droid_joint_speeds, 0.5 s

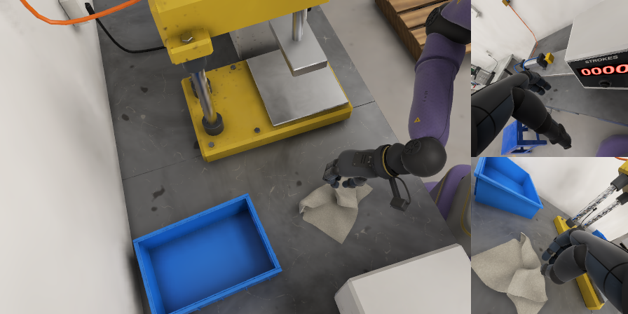R joints -22 22 0 115 -22 -92 92, 258 -448 81, 0 -10 -100, 13 -99 10, 5, tips 17 31 104, 26 52 106, 7 52 106. L joints 32 1 -65 110 -1 -109 65, 353 -42 226, -8 0 -100, -100 0 8, 83, tips 17 11 104, 26 -92 107, 7 -92 107. Torso joints 499. Camera 618 -421 868, -35 -30 -89, -48 87 -11

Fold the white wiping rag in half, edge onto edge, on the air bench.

[0.52, -0.28, -0.06, -0.59, -0.29, -0.23, 0.29, 0.85, 0.000, 0.000, 0.000, 0.000, 0.000, 0.000, 0.000, 0.000, 0.000, 0.00, 0.00, 0.00, 0.00, 0.00, 0.00, 0.00, 0.00, 0.000, 0.000, 0.000, 0.000, 0.000, 0.000, 0.000, 0.000, 0.000, 0.000]
